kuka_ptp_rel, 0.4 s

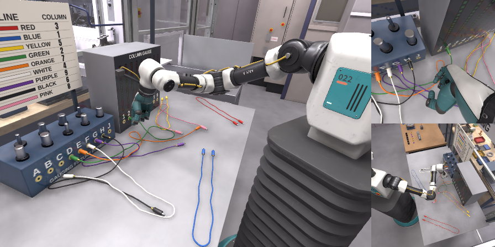R joints 7 59 106 47 -96 125, 436 -502 105, 39 38 -84, -21 -85 -48, 11, tips 18 29 107, 18 65 108, 7 43 74, -10 40 66, -21 39 60. Torso joints 370. Base. Camera 681 166 515, -52 -71 -48, -83 55 8

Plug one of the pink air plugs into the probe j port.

PTP_REL {A1 -2.46, A2 8.15, A3 -4.51, A4 15.70, A5 7.14, A6 -17.01}
GRIP(10.8)
